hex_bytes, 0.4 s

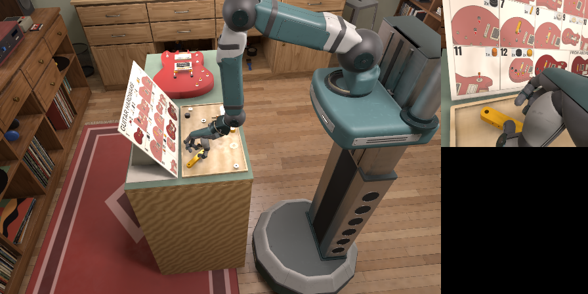R -120 835 761, -27 90 -36, -81 -1 59, 16, tips 17 25 107, 17 69 108, 6 43 74. Base. Camera 1728, -2 72 69, 100 2 0

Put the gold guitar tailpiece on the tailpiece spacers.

7518079067F581F82AD4C800800800800800800800800800800800800
